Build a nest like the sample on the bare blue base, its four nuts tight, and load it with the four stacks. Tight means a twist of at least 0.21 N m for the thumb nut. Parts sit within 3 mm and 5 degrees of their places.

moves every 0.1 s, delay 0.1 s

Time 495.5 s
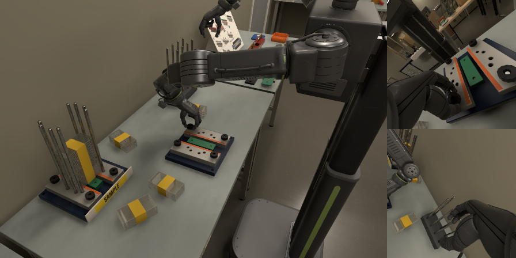C537 R522588532500600500400500502038t513514604i520565606m505565605r492534555l482532550e612534567 L500659464500600501402500519020t512477604i521445605m506444605r491464547l482465543e507575416

Lt500501500i500501500m500501500
Li500499500m500499500
Lt500502500i500499500m501499500
L500499499t500502500i500498500m500499500
Lt500503500i500498500m500498500
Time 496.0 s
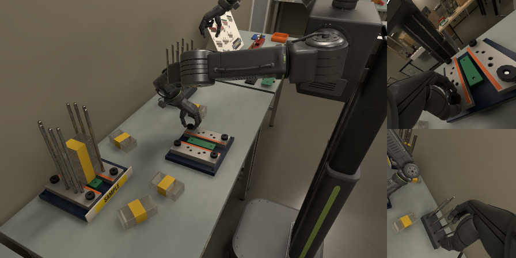C537 R522589532500600500400500502038t513514604i520565606m505565605r492534555l482532550e612534567 L500658464499600501402499519025t512479604i522442606m506441606r491464547l482465543e507575416

Lt500507500i499493499m500493499r500501503l500501503
Li499494500m500492499
Li499496500m500495499r500501506l501502505
Lm500499500r500501504l500500503
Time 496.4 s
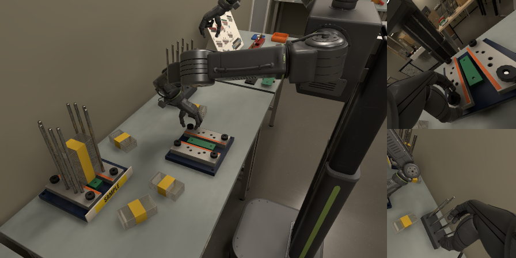C537 R522589532500600500400500502038t513514604i520565606m505565605r492534555l482532550e612534567 L500658464499600500402499519037t512485604i521436605m506434605r491465550l482466545e507575416

Lm500501500r500500503
Lr500500502l500500501
L501499499500494500500l500500501
L501499499500483500500
L501500499500467500500r500500501l500500501e496499476
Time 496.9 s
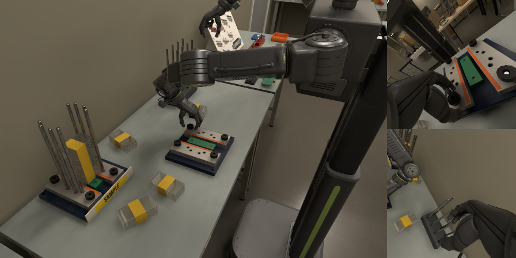C537 R522589532500600500400500502038t513514604i520565606m505565605r492534555l482532550e612534567 L500658464499600500402499518039t512486604i520435605m506435605r491466554l482466548e507575416

L501500499501450500500e495499460
L501500499501439500500r500501501l501501501e496500447
L500499498501433500500l501501501e498497442
L501499498501431499500e501492445
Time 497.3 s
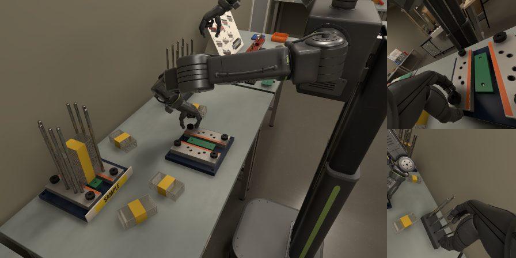C537 R522588532500600500400500502038t513514604i520565606m505565605r492534555l482532550e612534567 L500659464498600500405498468039t512486604i520435605m506435605r491466555l482466549e505574404

L501498498501431500500e503487451
L501498499501436500500
L502499500502445500500
L502499501502454500500
